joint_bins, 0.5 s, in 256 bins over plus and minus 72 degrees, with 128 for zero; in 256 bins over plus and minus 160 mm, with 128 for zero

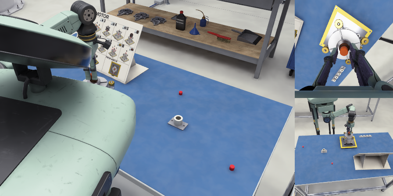R joints -78 112 68 101 63 106 46, 637 163 203, 1 0 -100, -98 -22 -1, 32. Torso joints 618. Base. Camera -195 -334 796, 76 24 -61, 30 -95 0

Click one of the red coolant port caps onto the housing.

136 134 128 119 124 131 122 68 128 128 128 128
